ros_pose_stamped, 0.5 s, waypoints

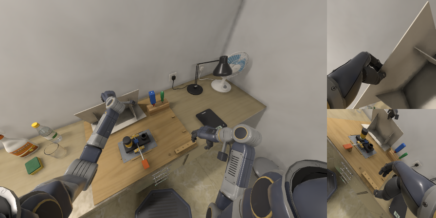R 347 -213 264, 0 0 -100, 71 71 0, 50, tips 15 14 125, 24 79 125, 6 80 126, -10 40 66, -21 39 60. L 676 306 270, 30 45 -84, -88 -22 -43, 0, tips 16 -41 123, 21 -54 126, 5 -51 126, -12 -48 121, -28 -49 110. Base. Head -4 50. Camera 109 -6 838, 64 -5 -77, -7 -100 0
right_pose: {position: {x: 0.3471, y: -0.2130, z: 0.2641}, orientation: {x: 0.383, y: 0.924, z: 0.002, w: 0.001}}
right_gripper: {position: 0.0501}
right_thumb: {thumb_x: 0.0153, thumb_y: 0.0142, thumb_z: 0.1246}
right_index: {index_x: 0.0239, index_y: 0.0790, index_z: 0.1254}
right_middle: {middle_x: 0.0060, middle_y: 0.0796, middle_z: 0.1257}
right_ring: {ring_x: -0.0097, ring_y: 0.0401, ring_z: 0.0662}
right_little: {little_x: -0.0209, little_y: 0.0393, little_z: 0.0598}
left_pose: {position: {x: 0.6759, y: 0.3057, z: 0.2703}, orientation: {x: -0.780, y: 0.559, z: 0.010, w: 0.282}}
left_gripper: {position: 0.0000}
left_thumb: {thumb_x: 0.0158, thumb_y: -0.0414, thumb_z: 0.1234}
left_index: {index_x: 0.0215, index_y: -0.0538, index_z: 0.1256}
left_middle: {middle_x: 0.0050, middle_y: -0.0508, middle_z: 0.1255}
left_ring: {ring_x: -0.0120, ring_y: -0.0475, ring_z: 0.1211}
left_little: {little_x: -0.0279, little_y: -0.0493, little_z: 0.1096}
base: {forward: 0.0000, left: 0.0000, turn_left: 0.000}
head: {pan: -0.074, tilt: 0.871}

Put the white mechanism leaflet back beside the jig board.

right_pose: {position: {x: 0.3476, y: -0.2122, z: 0.2642}, orientation: {x: 0.383, y: 0.924, z: 0.001, w: 0.002}}
right_gripper: {position: 0.0500}
right_thumb: {thumb_x: 0.0152, thumb_y: 0.0138, thumb_z: 0.1246}
right_index: {index_x: 0.0239, index_y: 0.0791, index_z: 0.1255}
right_ring: {ring_x: -0.0097, ring_y: 0.0402, ring_z: 0.0661}
right_little: {little_x: -0.0216, little_y: 0.0396, little_z: 0.0594}
left_pose: {position: {x: 0.6676, y: 0.3023, z: 0.2623}, orientation: {x: -0.780, y: 0.552, z: 0.003, w: 0.297}}
left_thumb: {thumb_x: 0.0146, thumb_y: -0.0743, thumb_z: 0.1047}
left_index: {index_x: 0.0189, index_y: -0.0313, index_z: 0.1140}
left_middle: {middle_x: 0.0050, middle_y: -0.0422, middle_z: 0.1212}
left_ring: {ring_x: -0.0113, ring_y: -0.0441, ring_z: 0.1194}
left_little: {little_x: -0.0278, little_y: -0.0492, little_z: 0.1096}
base: {forward: -0.0001, left: -0.0001, turn_left: 0.000}
head: {pan: -0.067, tilt: 0.871}
